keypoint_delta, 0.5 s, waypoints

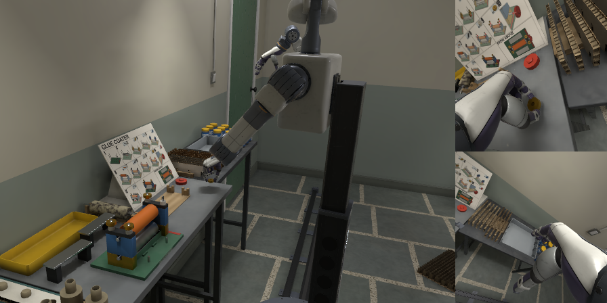R 209 185 1913, 0 100 0, -91 0 40, 96, tips 15 -12 123, 21 106 124, 4 106 125, -13 107 122, -28 104 102. L -55 663 1650, 0 100 0, 100 0 2, 12, tips 15 -28 124, 15 -66 125, 7 -44 63, -10 -42 57, -21 -41 51. Base. Camera 701, 1 30 95, 100 -4 0

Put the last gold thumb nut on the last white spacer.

R500500500 L484441449488500501512500498t501487496i502514496m500500500r499499499l500500500 B500500500
